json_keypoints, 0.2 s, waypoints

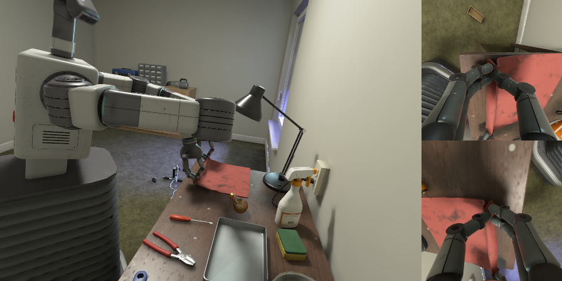R 498 -151 807, 14 -15 -98, -69 69 -21, 0, tips 0 -9 145, 12 3 146, -12 4 147. L 660 10 807, 15 -14 -98, 69 -69 21, 0, tips 0 7 145, 12 -6 146, -12 -6 146. Camera 49 -885 1297, 54 77 -35, 83 -54 9
{"right": {"points": [480.8, -133.4, 924.6, 505.0, -158.4, 809.3, 491.1, -144.5, 805.2], "thumb": [0.0, -9.2, 144.6], "index": [11.5, 2.8, 146.2], "middle": [-11.5, 4.2, 146.8]}, "left": {"points": [642.0, 27.3, 924.2, 666.6, 3.1, 808.8, 652.7, 17.0, 804.7], "thumb": [0.0, 6.7, 144.9], "index": [11.5, -6.1, 146.2], "middle": [-11.5, -6.1, 146.3]}}

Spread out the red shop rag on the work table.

{"right": {"points": [480.8, -133.4, 924.6, 514.9, -168.4, 812.3, 481.1, -134.6, 802.2], "thumb": [0.0, -27.6, 144.9], "index": [11.5, 24.5, 146.1], "middle": [-11.5, 26.5, 146.2]}, "left": {"points": [642.0, 27.2, 924.2, 676.6, -7.0, 811.8, 642.7, 27.0, 801.7], "thumb": [0.0, 27.8, 145.3], "index": [11.5, -26.7, 146.6], "middle": [-11.5, -26.2, 146.7]}}
